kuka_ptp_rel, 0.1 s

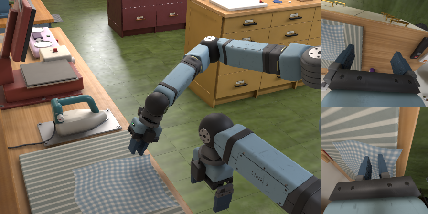R joints 71 68 -81 104 64 -64 -47, 620 -450 926, 41 -1 -91, -91 3 -41, 20. L joints 88 7 -83 83 87 -97 76, 586 -65 1056, 0 0 -100, 0 100 0, 94. Torso joints 279. Camera 988 483 1674, -38 -78 -50, -91 42 2

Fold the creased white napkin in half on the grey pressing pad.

R: PTP_REL {A1 -1.54, A2 2.52, A3 0.04, A4 3.39, A5 -5.05, A6 3.43, A7 3.49}
